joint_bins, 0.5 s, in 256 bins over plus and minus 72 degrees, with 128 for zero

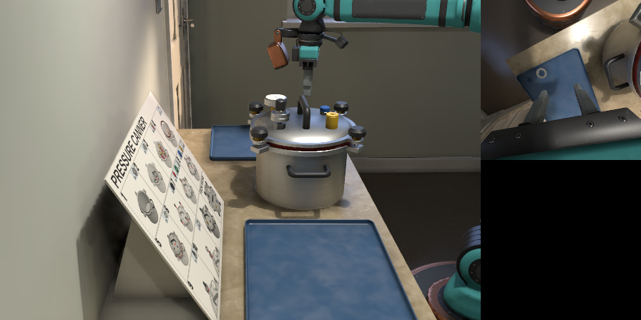R joints 30 -8 100 1 88 -15, 508 -260 1036, 0 1 -100, 27 96 1, 50. Camera 820 1115 1439, -9 -91 -40, -100 9 0

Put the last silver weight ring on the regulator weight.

136 131 142 128 111 106 116
